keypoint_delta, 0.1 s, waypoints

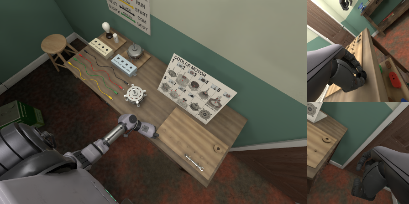R 385 753 -245, 0 100 0, 75 0 66, 8, tips 15 30 109, 22 63 109, 5 43 74, -11 40 66, -27 38 59. L -3 929 136, 37 93 4, -83 31 46, 16, tips 14 -31 124, 22 -61 125, 5 -64 126, -11 -40 59, -27 -38 54. Base. Head 40 69. Camera 949, 0 93 36, 100 0 0

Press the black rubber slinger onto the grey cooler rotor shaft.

R500500500497500497504500503t501500500i500500500m500500500r500500500l500500499 L497483499511496493486506506t502489497i500505499m500507497r500499498l500499498 B500500500 E498500
